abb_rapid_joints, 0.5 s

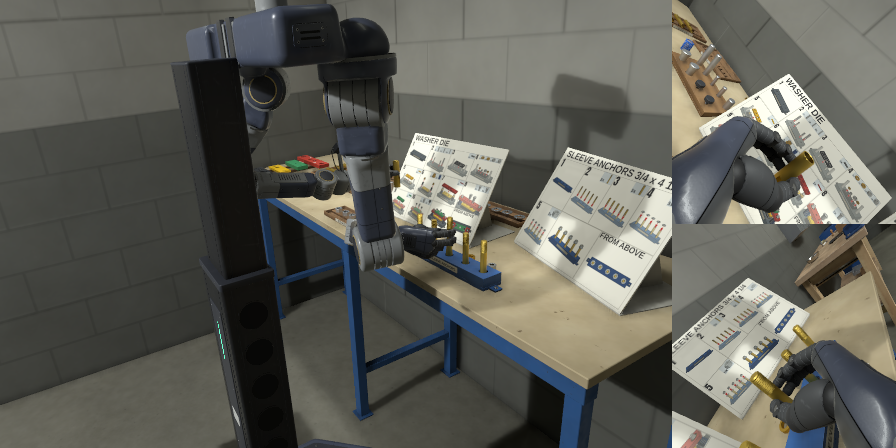R joints -48 15 -22 56 109 98 16, 447 -8 98, 98 5 -19, 5 -100 -1, 11, tips 15 35 124, 23 61 125, 6 60 125, -10 43 56, -22 41 51. L joints -32 -30 29 106 75 11 28, 468 253 210, 85 -52 -10, -53 -85 2, 14, tips 17 -31 124, 25 -60 126, 6 -61 125, -10 -43 56, -22 -42 51. Torso joints 745. Base. Camera -343 -913 595, 43 83 -35, 87 -48 -8
T_ROB_R: MoveAbsJ [-47.9,14.7,-21.9,56.1,108.7,97.7,15.9], vmax, fine, tool0;
T_ROB_R: g_MoveTo 10.7;
T_ROB_R: Set_thumb [15.0,34.7,124.4];
T_ROB_R: Set_index [23.4,60.6,125.0];
T_ROB_R: Set_middle [5.7,60.1,125.3];
T_ROB_R: Set_ring [-10.1,43.3,55.7];
T_ROB_R: Set_little [-21.7,41.5,50.9];
T_ROB_L: MoveAbsJ [-32.1,-30.4,28.8,106.3,74.9,10.8,28.0], vmax, fine, tool0;
T_ROB_L: g_MoveTo 14.2;
T_ROB_L: Set_thumb [16.8,-31.4,124.2];
T_ROB_L: Set_index [24.7,-60.4,126.0];
T_ROB_L: Set_middle [6.1,-60.7,125.3];
T_ROB_L: Set_ring [-9.7,-43.5,55.7];
T_ROB_L: Set_little [-21.7,-42.2,51.0];
Set_torso [744.7];
Set_base [0.0,0.0,0.0];

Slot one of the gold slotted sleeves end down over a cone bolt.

T_ROB_R: MoveAbsJ [-48.4,15.2,-21.8,53.5,109.2,97.3,18.0], vmax, fine, tool0;
T_ROB_R: g_MoveTo 0.0;
T_ROB_R: Set_thumb [16.5,44.1,121.7];
T_ROB_R: Set_index [22.7,56.0,123.6];
T_ROB_R: Set_middle [5.6,56.6,123.9];
T_ROB_R: Set_ring [-10.3,43.6,55.4];
T_ROB_R: Set_little [-21.2,41.1,51.2];
T_ROB_L: g_MoveTo 0.0;
T_ROB_L: Set_thumb [18.6,-41.2,121.4];
T_ROB_L: Set_index [22.7,-53.4,124.0];
T_ROB_L: Set_middle [5.9,-56.8,123.8];
T_ROB_L: Set_ring [-9.8,-42.9,55.8];
T_ROB_L: Set_little [-21.3,-42.2,51.0];
